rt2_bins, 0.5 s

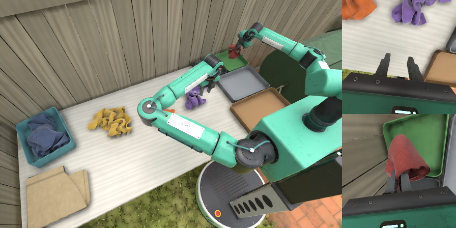R 813 -368 186, 44 0 -90, -90 0 -44, 9. L 492 131 265, 0 0 -100, 0 -100 0, 40. Base. Camera -2 604 1067, 47 -25 -85, -44 -90 2

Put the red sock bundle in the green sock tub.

0 150 122 99 128 132 127 242 128 128 128 128 128 128 163 128 128 128
